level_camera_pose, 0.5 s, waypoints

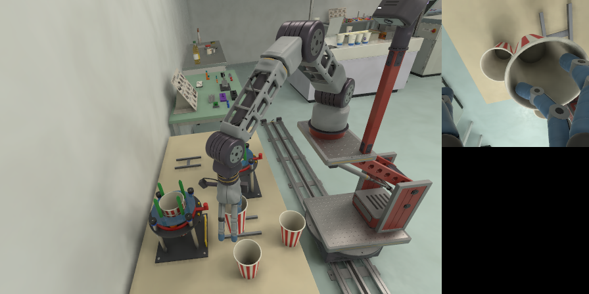R -24 568 455, 0 100 0, 19 0 98, 126, tips 18 -89 139, 18 59 149, -18 7 145, -18 -87 140. Base. Camera 830, -6 56 82, 99 11 0
R494642364500600500519500598126t500500500i500500500m500500500r500500500 B500500500

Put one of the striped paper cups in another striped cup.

R501644347i500516495m500487493
